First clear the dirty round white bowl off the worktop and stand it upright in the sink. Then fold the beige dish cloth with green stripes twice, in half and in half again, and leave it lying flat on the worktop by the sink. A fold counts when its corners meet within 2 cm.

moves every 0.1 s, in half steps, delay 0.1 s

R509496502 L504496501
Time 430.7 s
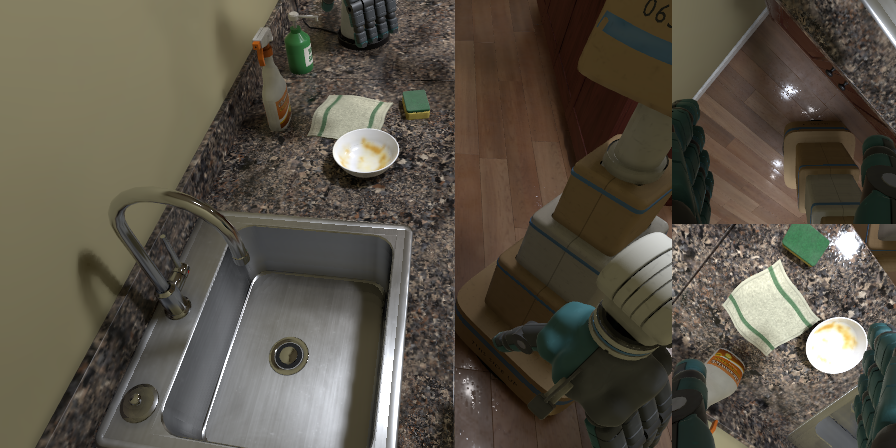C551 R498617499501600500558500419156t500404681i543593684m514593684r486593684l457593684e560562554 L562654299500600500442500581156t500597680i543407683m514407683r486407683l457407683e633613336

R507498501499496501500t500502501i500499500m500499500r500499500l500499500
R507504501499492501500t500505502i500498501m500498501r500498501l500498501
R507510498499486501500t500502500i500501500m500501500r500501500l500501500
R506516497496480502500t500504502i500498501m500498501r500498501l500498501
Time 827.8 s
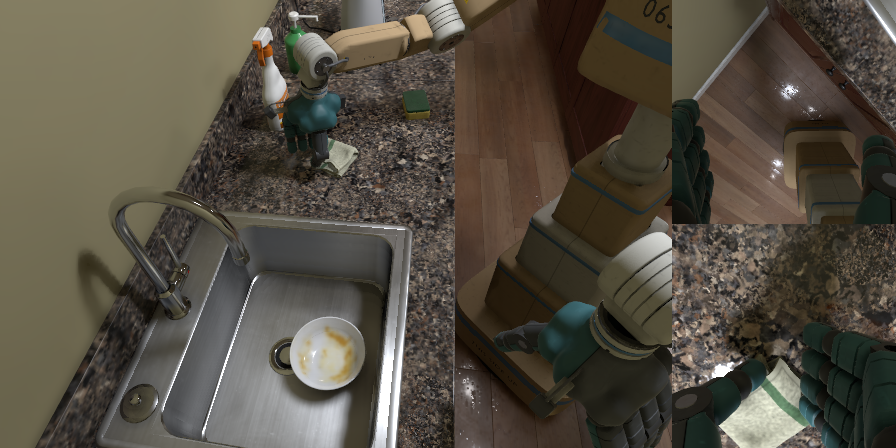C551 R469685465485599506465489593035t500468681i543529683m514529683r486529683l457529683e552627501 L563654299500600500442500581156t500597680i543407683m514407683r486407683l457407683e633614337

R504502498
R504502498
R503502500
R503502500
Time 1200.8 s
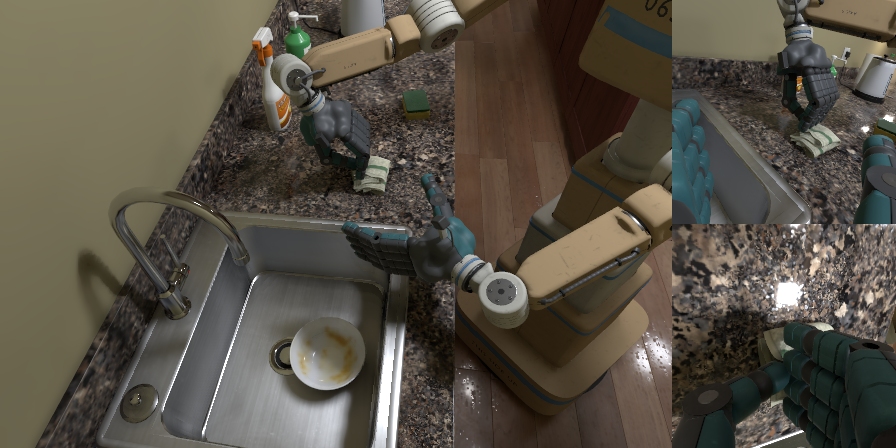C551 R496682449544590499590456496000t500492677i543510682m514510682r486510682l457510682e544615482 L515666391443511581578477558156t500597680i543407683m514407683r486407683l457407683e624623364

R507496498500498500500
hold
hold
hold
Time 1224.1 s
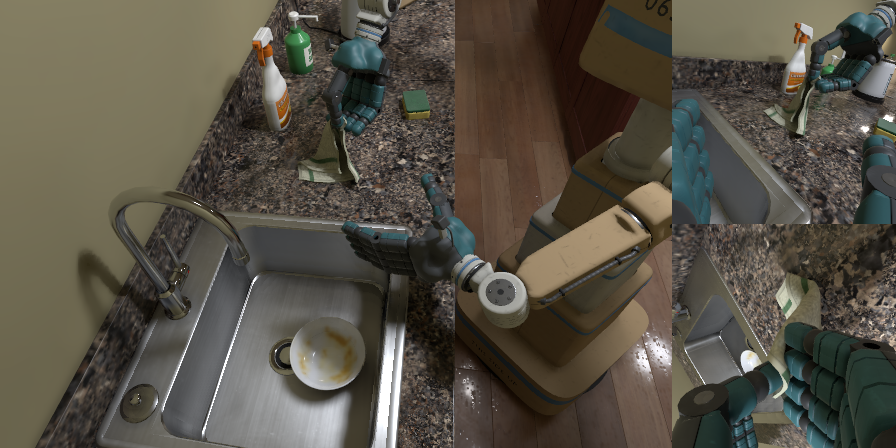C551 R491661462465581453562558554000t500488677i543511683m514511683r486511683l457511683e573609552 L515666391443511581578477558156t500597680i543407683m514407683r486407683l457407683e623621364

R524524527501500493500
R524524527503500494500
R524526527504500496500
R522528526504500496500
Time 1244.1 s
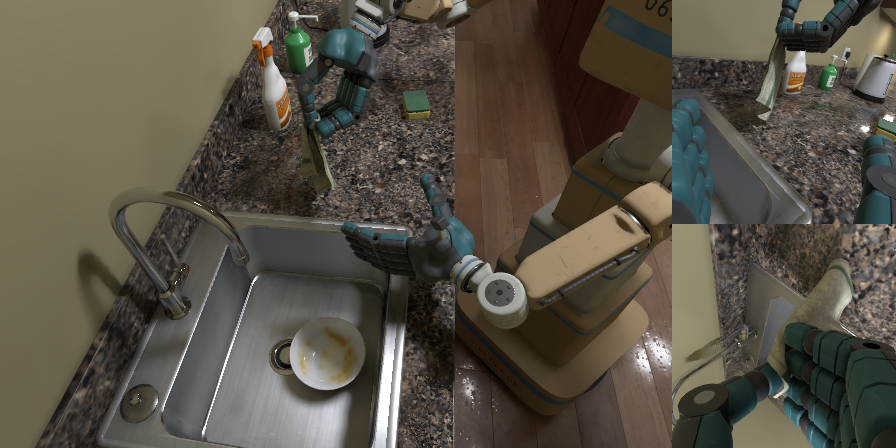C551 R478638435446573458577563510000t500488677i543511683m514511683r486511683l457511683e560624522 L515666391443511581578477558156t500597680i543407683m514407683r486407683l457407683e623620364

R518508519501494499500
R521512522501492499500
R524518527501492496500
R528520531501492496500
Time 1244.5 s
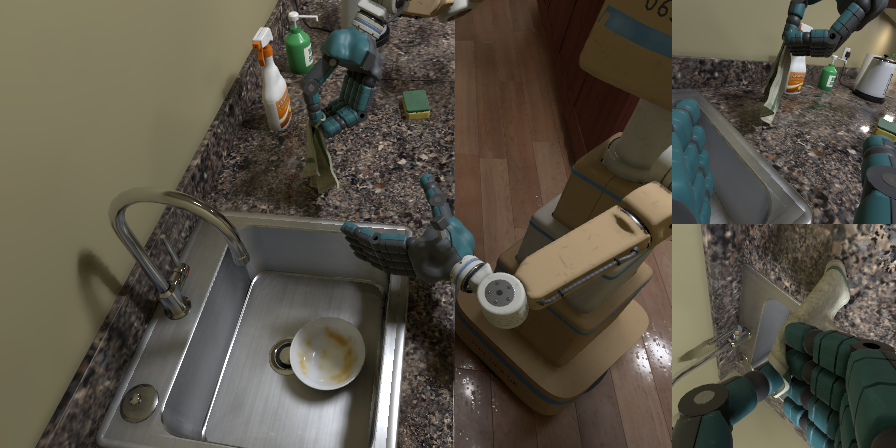C551 R481641438448574457577562513000t500488677i543511683m514511683r486511683l457511683e562622528 L515666391443511581578477558156t500597680i543407683m514407683r486407683l457407683e623620364

R530522533503492497500
R530524533504490496500
R527524530503492494500
R521524530503492494500
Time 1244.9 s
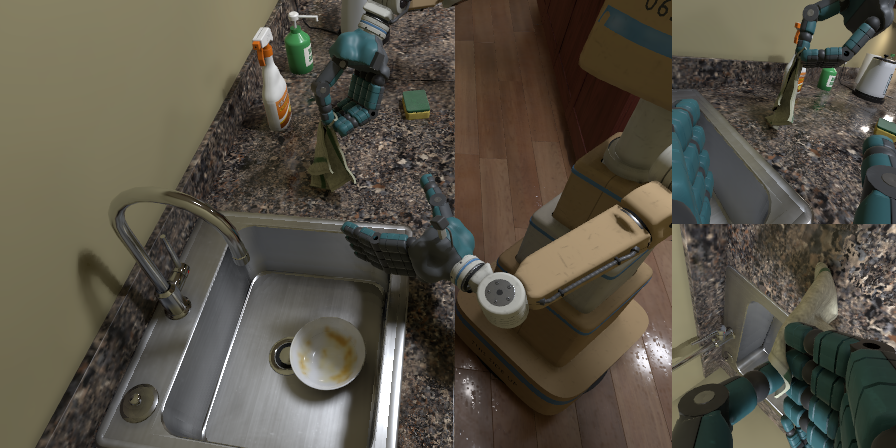C551 R487646445453576455578559520000t500488677i543511683m514511683r486511683l457511683e566618538 L515666391443511581578477558156t500597680i543407683m514407683r486407683l457407683e623620363

R524526530504492496500t500514494
R527526530504494496500
R527528527504494496500
R524530527505494494500
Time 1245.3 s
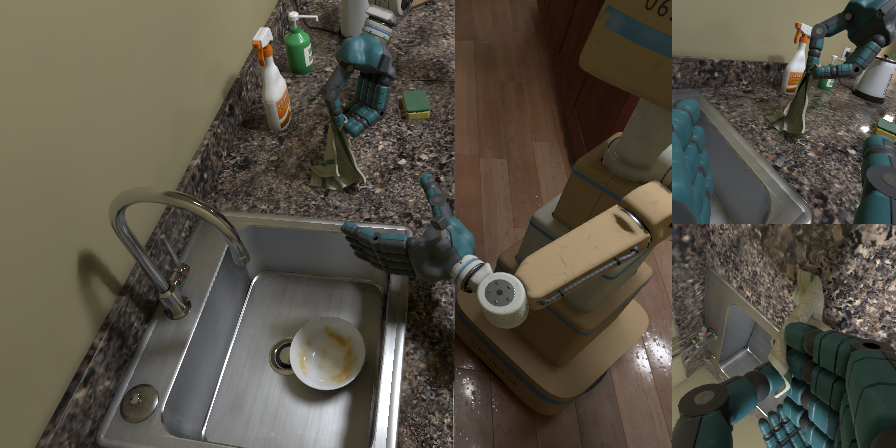C551 R492653451459579455579556525000t500488677i543511683m514511683r486511683l457511683e570614545 L515666391443511581578477558156t500597680i543407683m514407683r486407683l457407683e623620363

R521530527504494493500
R521530527503492494500 L510492501
R521528527504492496500
R522528529507494495500
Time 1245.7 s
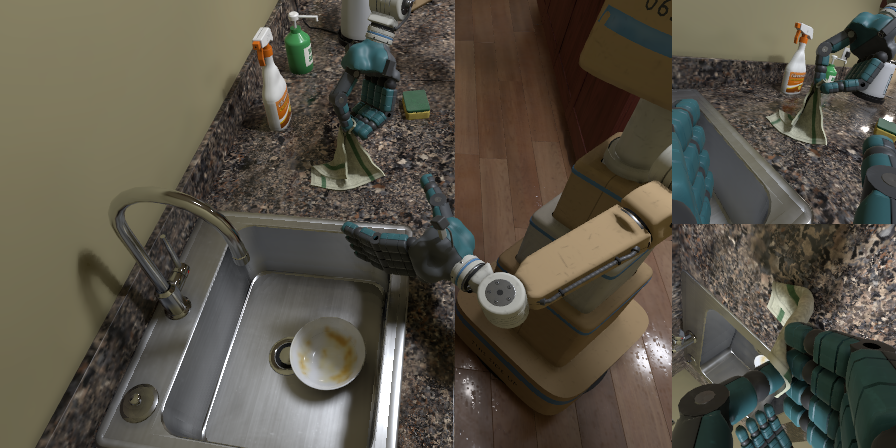C551 R496660457465582455580552531000t500488677i543511683m514511683r486511683l457511683e574613550 L515666391443511581578477558156t500597680i543407683m514407683r486407683l457407683e623620363

R522528526507496495500
R522530526505496494500
R522532523505494494500
R519534523507494495500
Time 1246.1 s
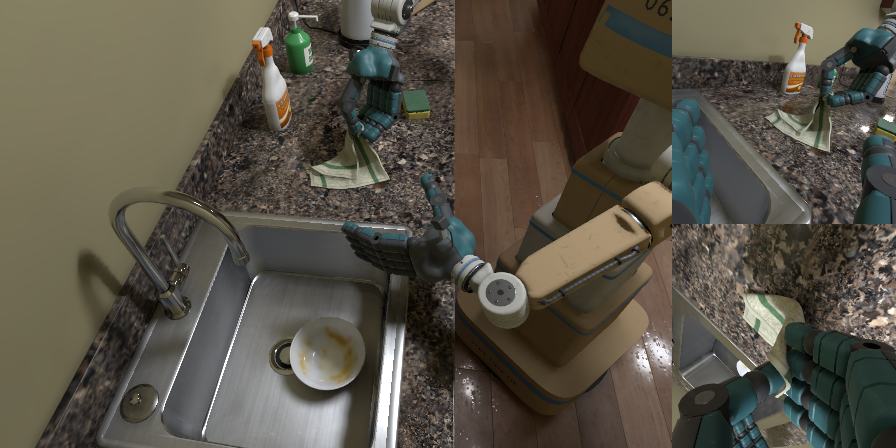C551 R501669464470585457581547537000t500489677i543511683m514511683r486511683l457511683e578613553 L515666391443511581578477558156t500597680i543407683m514407683r486407683l457407683e623620363

R521532522507496495500
R521532522507496495500
R519534520507496495500
R516536521508496497500
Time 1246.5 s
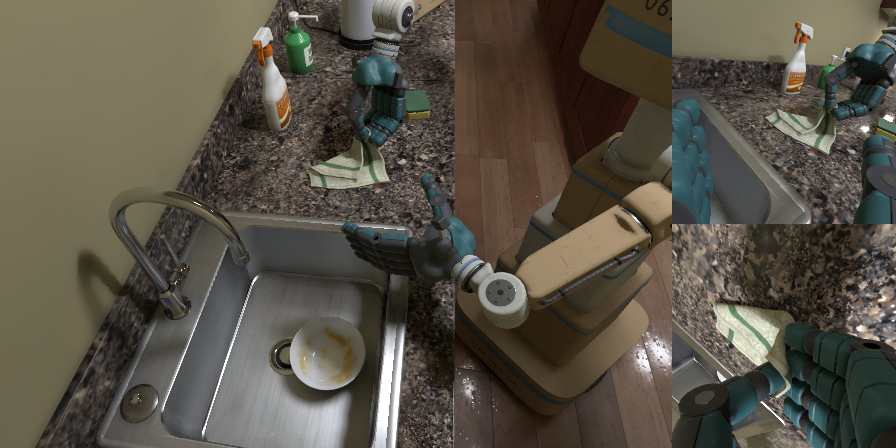C551 R504676468474588460581542541000t500489677i543511683m514511683r486511683l457511683e581615553 L515666391443511581578477558156t500597680i543407683m514407683r486407683l457407683e623620363

R513534518508496497500
R510528512507496498500
R509518508506498500500
R507510507504498498500
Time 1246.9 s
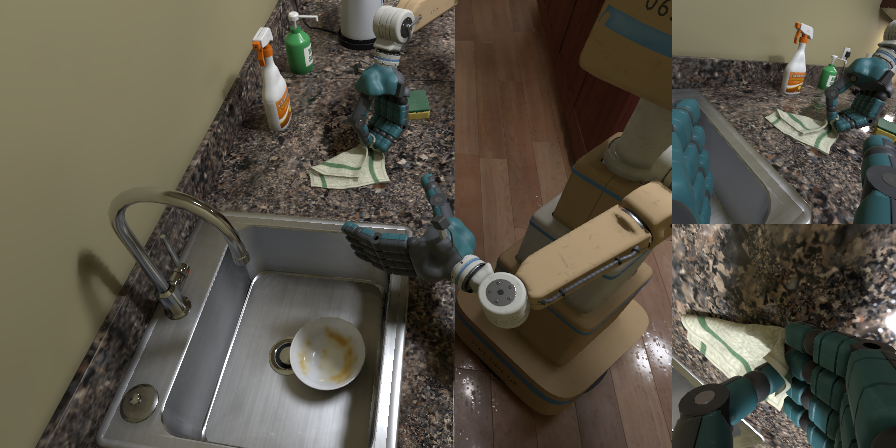C551 R507684472477590464580538546000t500489677i543511683m514511683r486511683l457511683e584619551 L515666391443511581578477558156t500597680i543407683m514407683r486407683l457407683e623620363

R504504504
hold
hold
hold
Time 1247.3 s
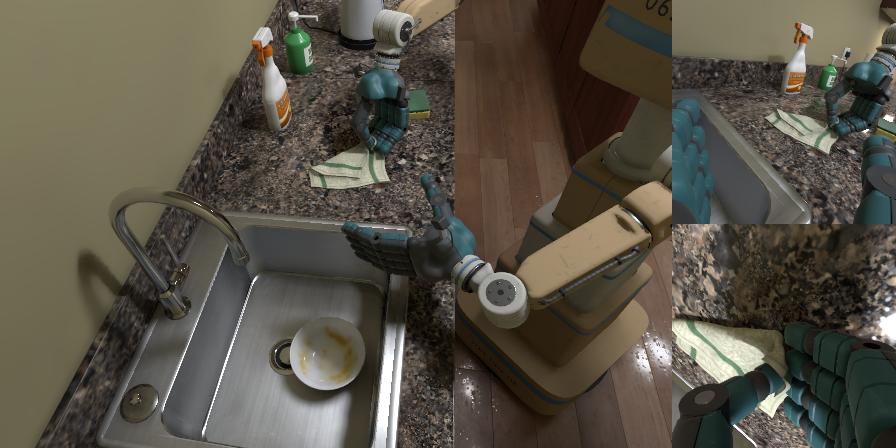C551 R507686473479591465580537547000t500489677i543511683m514511683r486511683l457511683e584621550 L515666391443511581578477558156t500597680i543407683m514407683r486407683l457407683e623620363

hold
hold
R503494500
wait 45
R503494500t500512495i500494498m500494498r500494498l500494498
R503492500t500505499i500498499m500498499r500498499l500498499
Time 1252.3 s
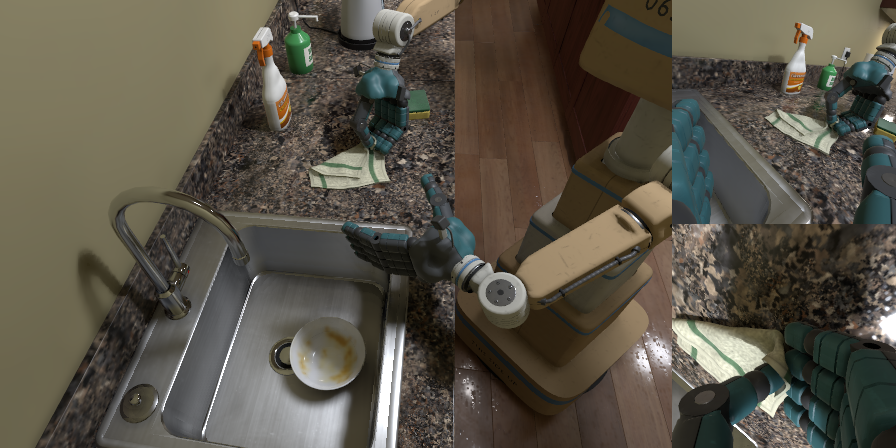C551 R507686473478591465580537547000t500489677i543511683m514511683r486511683l457511683e584621550 L515666391443511581578477558156t500597680i543407683m514407683r486407683l457407683e623620363

Rt500491502i500508500m500508500r500508500l500508500
R503494500t500492503i500505500m500505500r500505500l500505500
R503494500t500484503i500509500m500510500r500510500l500509500
R504492498500502500500t500491503i500503501m500504501r500504501l500503501
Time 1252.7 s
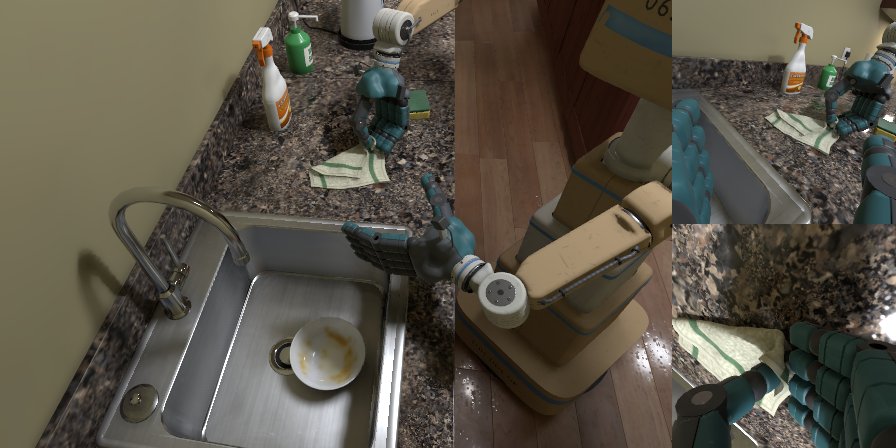C551 R507685473478591465580537547007t500484679i543517683m514517683r486517683l457517683e584620551 L515666391443511581578477558156t500597680i543407683m514407683r486407683l457407683e623620363

R504486496504504496500t500490501i500507500m500507500r500508500l500507500
R502478491510508493500t500496500i500503500m500503500r500503500l500503500
R501468487509516490500t500492500i500507500m500507500r500507500l500507500
R501460487508520488500t500497500i500502500m500502500r500502500l500502500
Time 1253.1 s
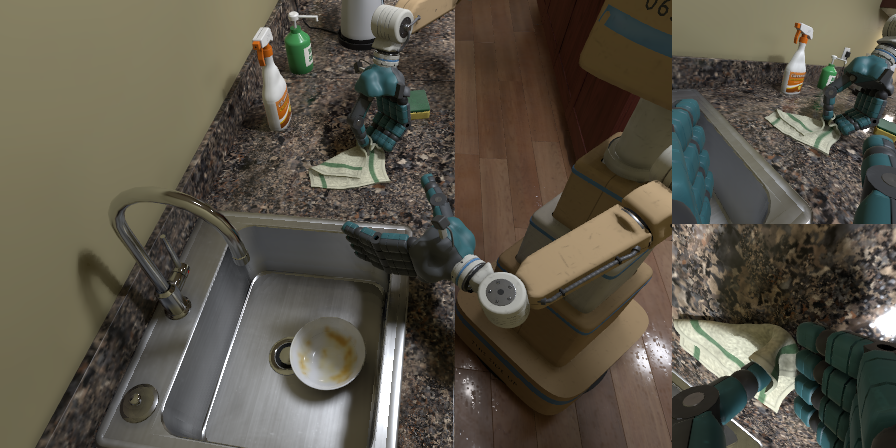C551 R507682471481593470584532545023t500474680i543523683m514523683r486523683l457523683e582621549 L515666391443511581578477558156t500597680i543407683m514407683r486407683l457407683e623620363

R499460486508524486500t500493500i500507500m500507500r500507500l500507500
R501466484509528484500t500492500i500507500m500507500r500507500l500507500
R501478482507532487500
R502490480504532490500t500498500i500501500m500501500r500501500l500501500
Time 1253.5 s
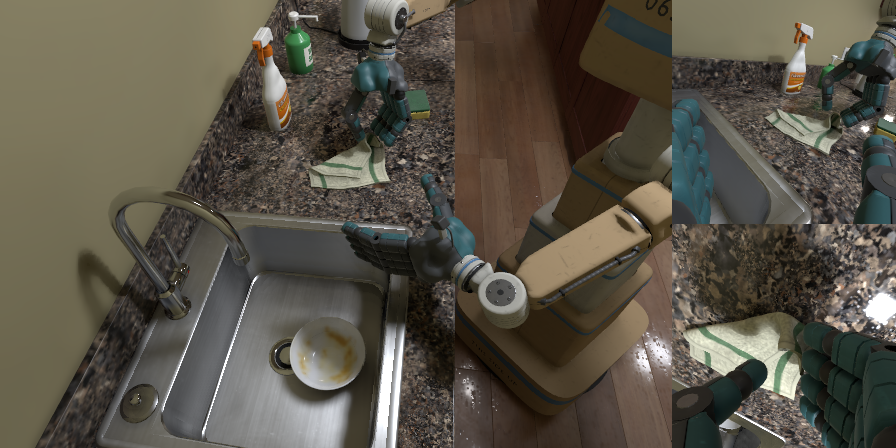C551 R507675468486597479594520529037t500468680i543530683m514530683r486530683l457530683e575622543 L515666391443511581578477558156t500597680i543407683m514407683r486407683l457407683e623620363

R502498480502532491500t500498500i500501500m500501500r500501500l500501500
R499498480501534493500t500499500i500499500m500499500r500499500l500499500
R499496480500534494500t500499500
R501496479501534496500t500501500
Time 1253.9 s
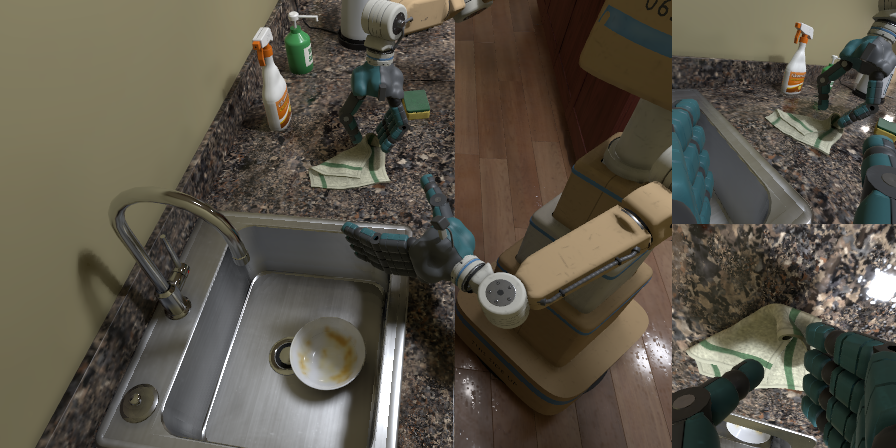C551 R506675464487598483599514504040t500465681i543531683m514531683r486531683l457531683e572627534 L515666391442511581578477558156t500597680i543407683m514407683r486407683l457407683e623621364

R499496477503534494500t500501500
R499496480501532493500
R498496479501532493500t500501500i500499500m500499500r500499500l500499500 L509492502
R496496480503534494500i500500501m500500501r500500501l500500501
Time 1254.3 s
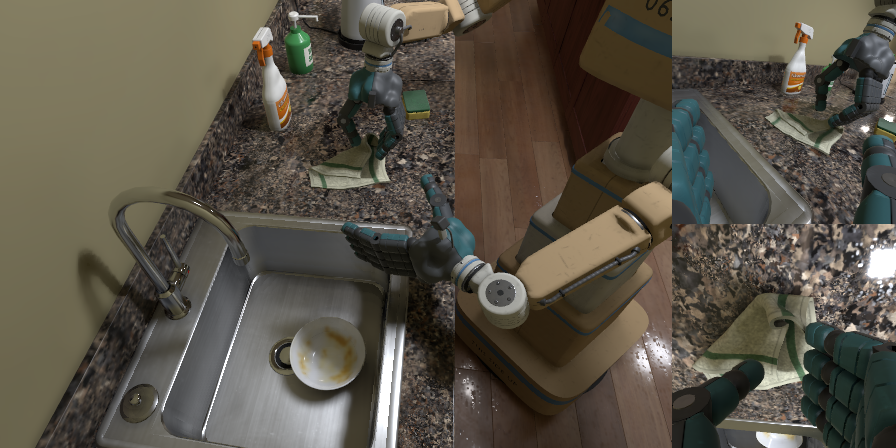C551 R505675459489599488597508476039t500466680i543531683m514531683r486531683l457531683e570632524 L515666391442511581578477558156t500597680i543407683m514407683r486407683l457407683e623620363

R498496479501534496500t500502500i500499500m500499500r500499500l500499500
R499496477501534496500t500502500i500498500m500498500r500498500l500498500
R499494480503534494500t500502499
R496492478501534493500t500502500i500498500m500498500r500498500l500498500
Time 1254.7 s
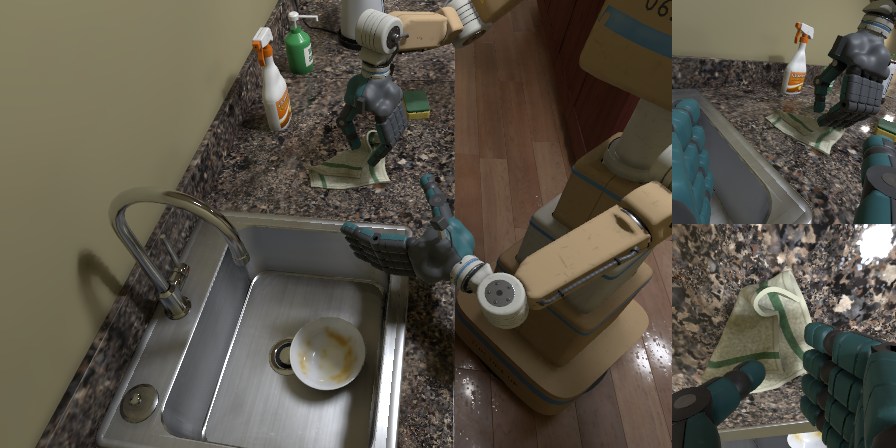C551 R504675455490599491589505454037t500467680i543530684m514530684r486530684l457530684e569634517 L515666391443511581578477558156t500597680i543407683m514407683r486407683l457407683e622620363

R496494478500532494500
R495496479501532496500i500499500m500499500r500499500l500499500
R495496479501530496500t500502500i500499500m500499500r500499500l500499500
R496496480501526496500t500501500
